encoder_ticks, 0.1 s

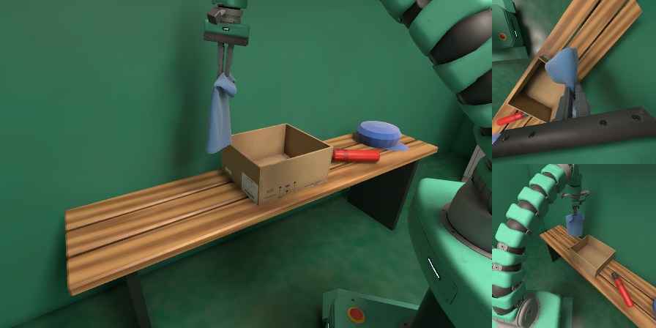R joints 8 15 10 7 -10 33 56, 641 -257 396, 11 2 -99, 98 15 11, 8. Torso joints 32. Camera 390 493 542, 21 -85 -48, -97 -25 1
2144,2222,2158,2127,1936,2423,2689,8,32

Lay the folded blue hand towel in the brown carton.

2167,2220,2158,2130,1928,2428,2570,4,32
